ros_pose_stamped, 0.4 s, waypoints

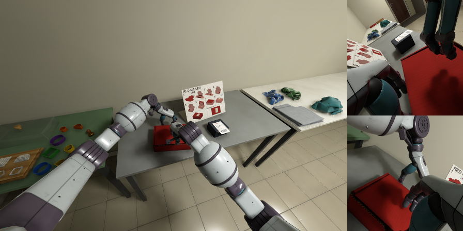R 613 -12 909, 11 3 -99, 96 27 12, 55, tips 21 20 153, 30 96 154, 6 96 154. L 784 40 856, -4 -1 -100, -19 98 0, 47, tips 21 -24 153, 29 -92 155, 6 -92 155. Base. Head 0 42. Camera 155 0 1518, 74 0 -67, 0 -100 0
right_pose: {position: {x: 0.6134, y: -0.0119, z: 0.9095}, orientation: {x: 0.603, y: 0.796, z: 0.047, w: 0.035}}
right_gripper: {position: 0.0553}
right_thumb: {thumb_x: 0.0210, thumb_y: 0.0202, thumb_z: 0.1530}
right_index: {index_x: 0.0302, index_y: 0.0958, index_z: 0.1544}
right_middle: {middle_x: 0.0057, middle_y: 0.0960, middle_z: 0.1539}
left_pose: {position: {x: 0.7845, y: 0.0399, z: 0.8564}, orientation: {x: 0.095, y: -0.995, z: 0.003, w: 0.020}}
left_gripper: {position: 0.0470}
left_thumb: {thumb_x: 0.0214, thumb_y: -0.0242, thumb_z: 0.1534}
left_index: {index_x: 0.0293, index_y: -0.0916, index_z: 0.1546}
left_middle: {middle_x: 0.0058, middle_y: -0.0917, middle_z: 0.1547}
base: {forward: 0.0000, left: 0.0000, turn_left: 0.000}
head: {pan: -0.002, tilt: 0.735}

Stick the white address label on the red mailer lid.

right_pose: {position: {x: 0.6124, y: -0.0159, z: 0.9109}, orientation: {x: 0.601, y: 0.797, z: 0.051, w: 0.036}}
right_gripper: {position: 0.0524}
right_thumb: {thumb_x: 0.0210, thumb_y: 0.0232, thumb_z: 0.1530}
right_index: {index_x: 0.0302, index_y: 0.0928, index_z: 0.1544}
right_middle: {middle_x: 0.0057, middle_y: 0.0935, middle_z: 0.1539}
left_pose: {position: {x: 0.7842, y: 0.0398, z: 0.8561}, orientation: {x: 0.095, y: -0.995, z: 0.003, w: 0.020}}
left_index: {index_x: 0.0300, index_y: -0.0910, index_z: 0.1544}
left_middle: {middle_x: 0.0058, middle_y: -0.0923, middle_z: 0.1547}
base: {forward: 0.0000, left: 0.0001, turn_left: 0.000}
